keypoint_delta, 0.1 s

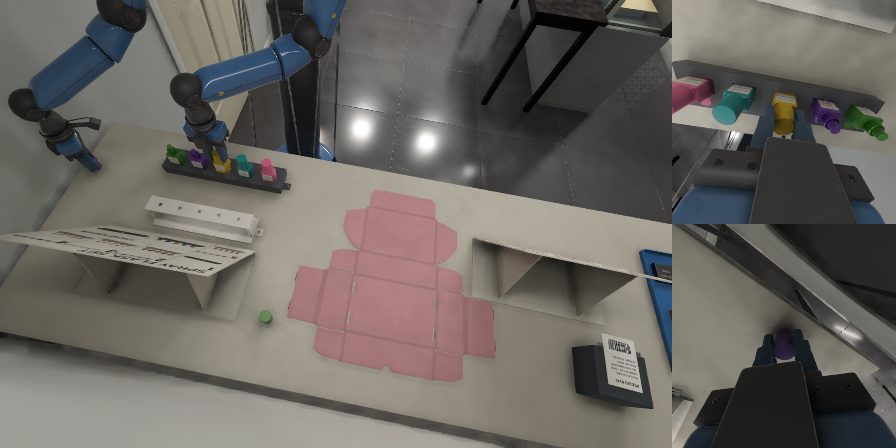R -699 804 581, 0 100 0, -57 0 82, 28. L -298 728 566, 0 100 0, -98 0 18, 28. Base. Camera 827, 5 90 44, 100 -6 0

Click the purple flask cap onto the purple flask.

R500499500494501507505501492 L500499500508501498491501501 B500500500
